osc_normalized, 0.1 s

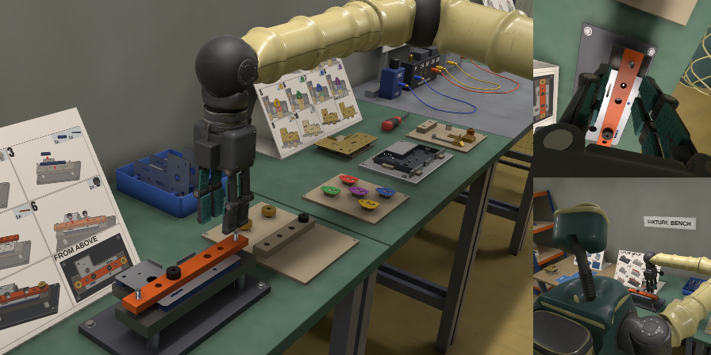R 667 56 151, 0 0 -100, -100 7 0, 38. Camera 186 718 594, 47 -77 -42, -84 -54 5

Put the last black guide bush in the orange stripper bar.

[-0.002, -0.145, -0.016, 0.000, 0.000, 0.000, 0.33]
